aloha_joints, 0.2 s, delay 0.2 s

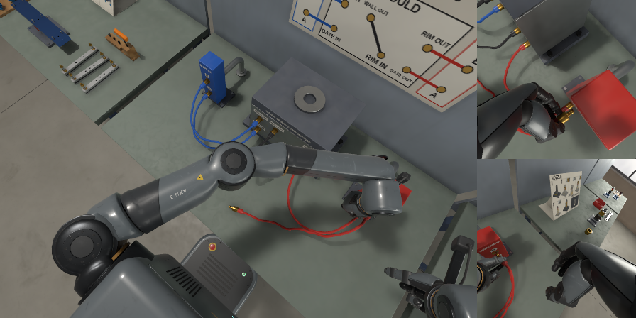R joints 91 111 -73 123 -84 96 -68, 413 -301 324, 4 35 -93, 22 -92 -34, 30, tips 17 23 123, 26 70 124, 6 70 124, -13 40 67. L joints 91 2 -80 42 -89 72 -34, 569 -246 144, 10 -71 -70, -9 -71 70, 11, tips 17 -33 123, 25 -62 124, 6 -60 124, -14 -43 56. Torso joints 716. Base. Camera 250 6 871, 27 21 -94, 62 -78 0
[1.584, 0.038, -1.403, 0.725, -1.551, 1.250, -0.588, 0.12, 0.017, -0.033, 0.123, 0.025, -0.062, 0.124, 0.006, -0.060, 0.124, -0.014, -0.043, 0.056, 1.585, 1.932, -1.274, 2.154, -1.460, 1.677, -1.190, 0.32, 0.017, 0.023, 0.123, 0.026, 0.070, 0.124, 0.006, 0.070, 0.124, -0.013, 0.040, 0.067, 0.716, 0.000, 0.000, 0.000]

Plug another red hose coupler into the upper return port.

[1.583, 0.033, -1.403, 0.712, -1.552, 1.246, -0.595, 0.00, 0.021, -0.058, 0.113, 0.024, -0.048, 0.119, 0.006, -0.048, 0.119, -0.013, -0.042, 0.057, 1.585, 1.932, -1.274, 2.154, -1.459, 1.677, -1.190, 0.32, 0.017, 0.023, 0.123, 0.025, 0.070, 0.124, 0.006, 0.071, 0.124, -0.013, 0.041, 0.067, 0.716, 0.000, 0.000, 0.000]
